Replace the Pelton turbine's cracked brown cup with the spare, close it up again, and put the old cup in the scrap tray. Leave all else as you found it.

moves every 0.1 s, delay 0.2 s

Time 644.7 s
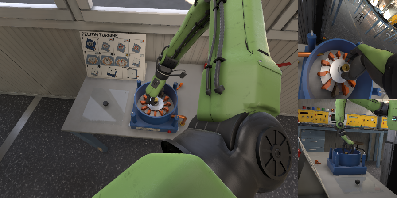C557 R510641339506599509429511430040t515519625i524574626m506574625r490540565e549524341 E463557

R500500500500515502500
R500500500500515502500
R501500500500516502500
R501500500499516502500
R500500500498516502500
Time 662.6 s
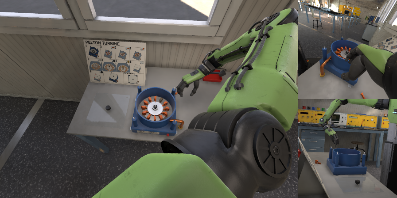C557 R552642348491593464401489496044t515517624i524576626m506576625r490540566e583545328 E463557

R488489501499500504500
R482486501499500505500
R473486499500501505500
R465488498501502504500
R460494497503503502500
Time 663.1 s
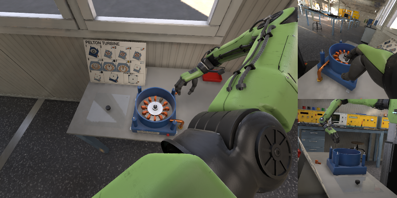C557 R546637349486592463402483496044t515517624i524576626m506576625r490540566e584543327 E463557

R459499496505504499500
R463504494506505497500
R468507493507505496500
R473508493507506496500
R477508493507506495500
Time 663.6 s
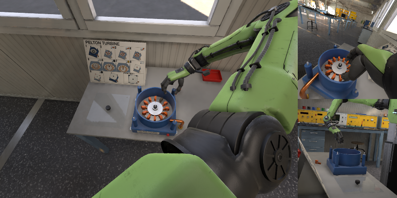C557 R526637347485594471401484501044t515517624i524576626m506576625r490540566e582539329 E463557

R480507492507506495500
R482507491508506495500
R484506491508506495500
R486505491508506494500
R489503491507507495500
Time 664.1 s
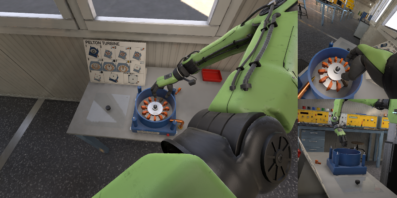C557 R515641344492598485401493510044t515517624i524576626m506576625r490540566e580537330 E463557

R491502491506507496500
R494501493506506497500
R496500495505504497500
R497499497503503498500
R498499498502503499500
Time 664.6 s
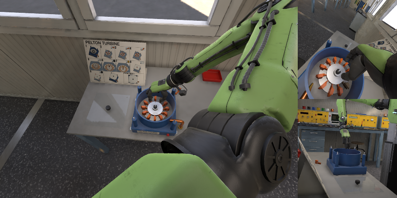C557 R510642340499600497402500521044t515517624i524576626m506576625r490540566e579536330 E463557

hold
R500499499
hold
hold
R499501500
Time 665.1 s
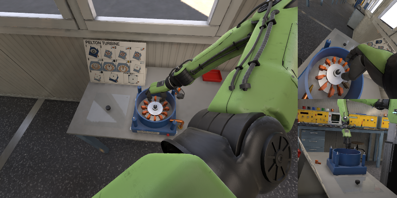C557 R509642340500600500403500524044t515517624i524576626m506576625r490540566e579536330 E463557

R499505500e500505500
R500513500e500513500
R500521500e500520500
R500526500e501524500
R499528500e501524500
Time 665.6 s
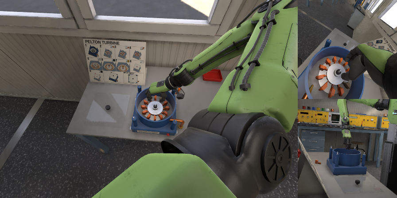C557 R510642340500600500403500524044t515517624i524576626m506576625r490540566e579538330 E463557

R498527500e501524500
R497523500e500522500
R497516501e499517501
hold
hold
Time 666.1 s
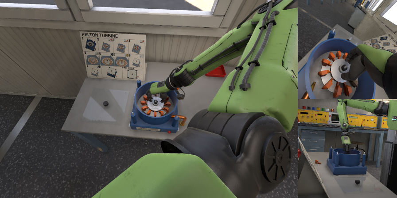C557 R510642340500600499403500524044t515517624i524576626m506576625r490540566e579537330 E463557

hold
hold
hold
R500500499
R501501499t500504500i500495500m500496500
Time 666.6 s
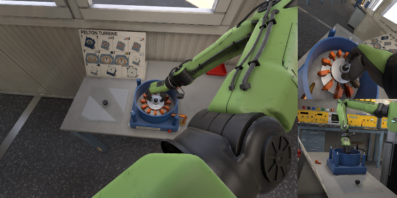C557 R509642340500600500403500524044t515517624i524576626m506576625r490540566e579536330 E463557

Rt500505500i500494500m500495500
R500500499t500505500i500494500m500495500
Rt500505500i500494500m500495500
Rt500504500i500494500m500495500
Rt500504500i500494500m500495500
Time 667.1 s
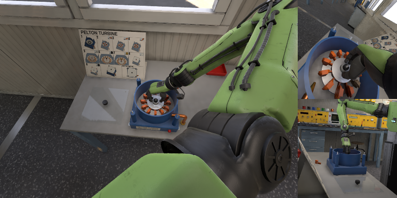C557 R509642339500600499403500524032t515523625i524569626m506570625r490540566e579536330 E463557

Rt500505500i500494500m500495500
Rt500505500i500494500m500495500
Rt500505500i500494500m500495500
Rt500505500i500498500m500495500
Rt500505500i500500499m500495500
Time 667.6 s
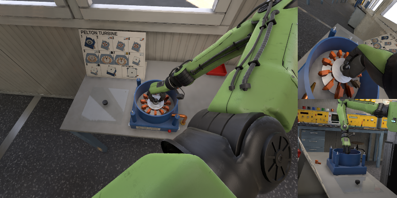C557 R509642339500600499403500524017t515530625i524561626m506563626r490540566e579536330 E463557

Rt500503499i500496499m500499499
Rt501508497i499493498m500497498r500500498
Rt501513496i499491498m500494497r500500497
hold
Rt501509497i499494498m500495498r500500497
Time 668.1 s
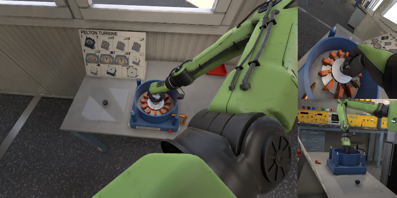C557 R509642339500600500403500524013t515532624i524559626m506561625r490540565e579536330 E463557

Rr500500497
Ri498494498
Rt502510497r500500497
hold
R501496500i499493498r500501497e500496500
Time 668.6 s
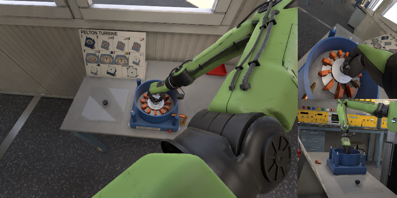C557 R509642339500600499403500524013t515532624i524558626m506561625r490540560e579536330 E463557

R501491500t502511497e500490500
R501488500r500501498e500488500
R500492500t502513496i498491497m500494497r500501499
Rm500493497
Rr499501499
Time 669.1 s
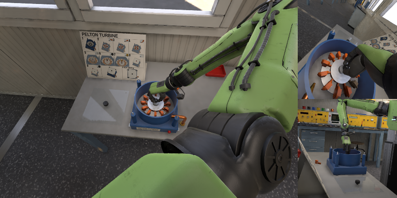C557 R510642339500600499403500524012t515533624i525559626m506561625r490541557e579537330 E463557

Rr499501499
hold
hold
R501497500e500497500
R501489500e500489500
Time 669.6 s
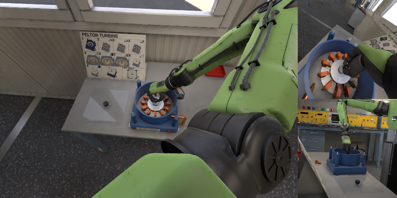C557 R509642339500600500403500524012t515533624i525558626m506561625r489543556e579536330 E463557

R500481500e500481500
R500475500e500478500
R500474499e500477500
R501478499e500478500
R501485500e501484500
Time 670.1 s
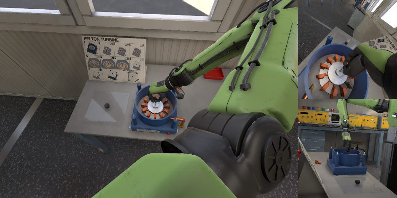C557 R509642340500600500403500524012t515532624i525558626m506561625r489543556e579536330 E463557

R501493500
R500499500
hold
hold
hold
R499500500501501500500
